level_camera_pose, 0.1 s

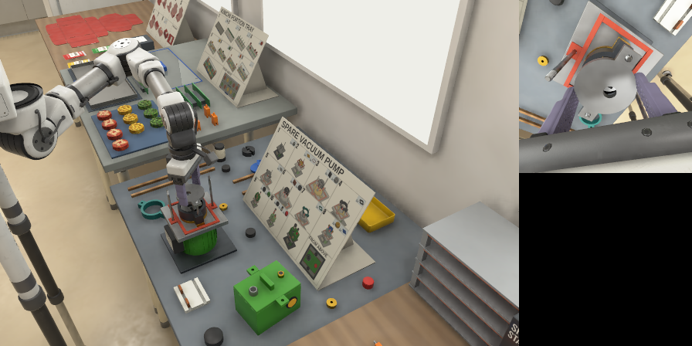R -208 756 933, 0 100 0, -29 0 -96, 73. Base. Camera 953, -2 60 80, 100 3 0
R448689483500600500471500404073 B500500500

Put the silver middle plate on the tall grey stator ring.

R448690484500600500471500404063
